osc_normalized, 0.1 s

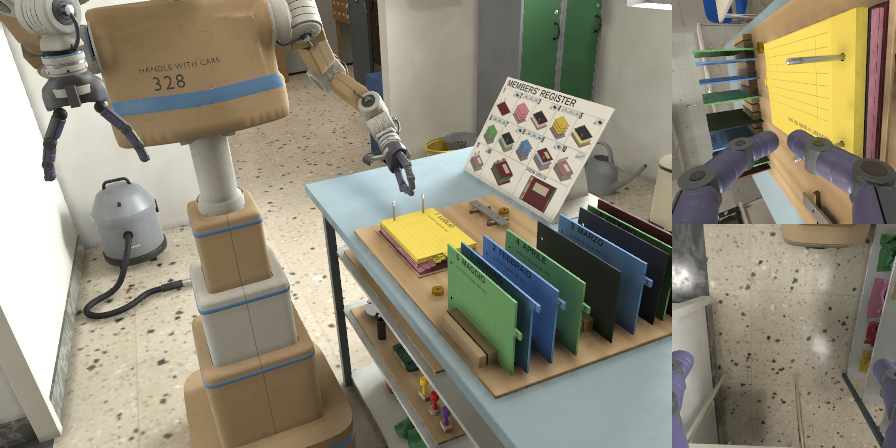R 469 -217 393, 0 0 -100, 0 100 0, 126, tips 0 -74 146, 0 74 147. L 264 445 109, 90 -9 -43, -42 5 -90, 5, tips 0 10 145, 0 -11 147. Base. Camera 1413 -105 679, -85 26 -46, 34 94 -10

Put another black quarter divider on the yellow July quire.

[0.000, 0.000, 0.000, 0.000, 0.000, 0.000, -1.00, 0.000, 0.000, 0.000, 0.000, 0.000, 0.000, 0.106, 0.070, 0.082, 0.110, 0.035, -0.091, 0.90, 0.000, 0.000, 0.000, 0.000, 0.000, 0.000, 0.000, 0.000, 0.000]
